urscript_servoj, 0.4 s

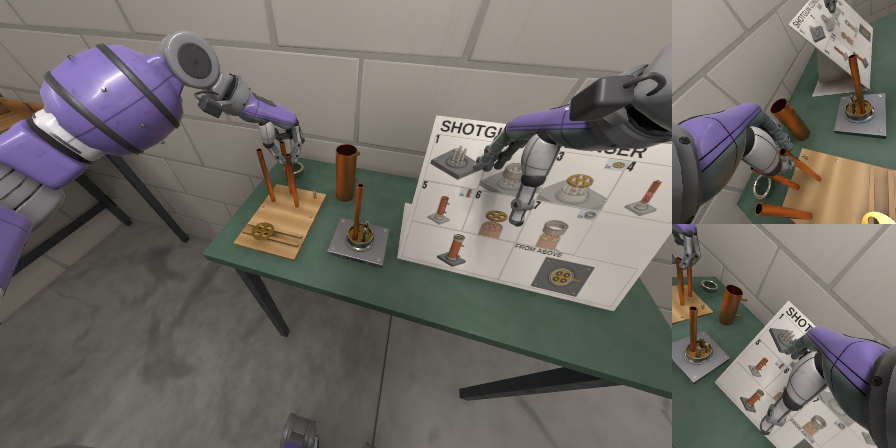R joints 126 55 -80 125 -108 80 -124, 487 -131 232, 0 0 -100, 97 26 0, 96, tips 15 -12 123, 21 106 124, 4 106 125, -13 107 122. L joints 93 62 -51 96 91 -68 -17, 559 256 163, 4 -4 -100, -70 71 -5, 7, tips 15 -36 124, 24 -58 126, 6 -58 125, -10 -40 66. Torso joints 394. Head 17 50. Camera 172 23 450, 62 19 -76, 29 -96 0
servoj([2.2054, 0.9572, -1.3916, 2.1753, -1.8781, 1.3913, -2.1630]) # right
rq_move(0) # right
set_thumb([0.015, -0.012, 0.123]) # right
set_index([0.021, 0.106, 0.124]) # right
set_middle([0.004, 0.106, 0.125]) # right
set_ring([-0.013, 0.107, 0.122]) # right
servoj([1.6196, 1.0768, -0.8957, 1.6757, 1.5824, -1.1797, -0.2992]) # left
rq_move(235) # left
set_thumb([0.015, -0.036, 0.124]) # left
set_index([0.024, -0.058, 0.126]) # left
set_middle([0.006, -0.058, 0.125]) # left
set_ring([-0.010, -0.040, 0.066]) # left
set_torso([0.394])
set_head([0.2988, 0.8667])

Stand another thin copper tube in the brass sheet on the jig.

rq_move(255) # left
set_thumb([0.016, -0.049, 0.121]) # left
set_index([0.023, -0.051, 0.124]) # left
set_middle([0.006, -0.053, 0.123]) # left
set_ring([-0.010, -0.040, 0.063]) # left
